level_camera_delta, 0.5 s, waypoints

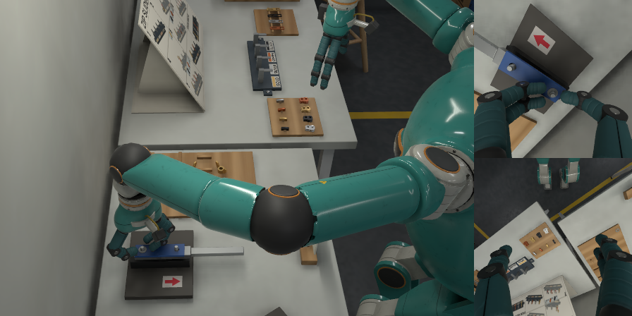R 232 730 1063, 0 100 0, -47 0 -88, 126, tips 0 -75 146, 12 74 147, -12 74 147. L -156 917 687, 0 100 0, -81 0 -59, 19, tips 0 19 129, 12 -17 130, -12 -17 130. Camera 971, 2 69 72, 100 -3 0

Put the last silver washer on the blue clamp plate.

R500500500 L512476511500501499499t500500500i500500500m500500500
